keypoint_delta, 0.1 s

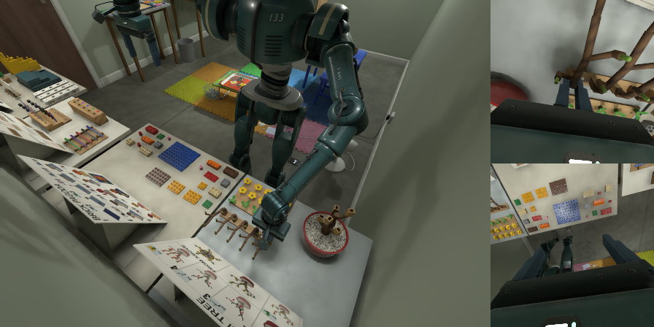R -332 325 741, 0 100 0, -83 0 56, 110. L 83 732 302, 0 100 1, -83 0 55, 11. Base. Camera 779, 0 76 65, 100 -1 0

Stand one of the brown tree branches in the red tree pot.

R500500500 L500489500504501496496501502 B500500500
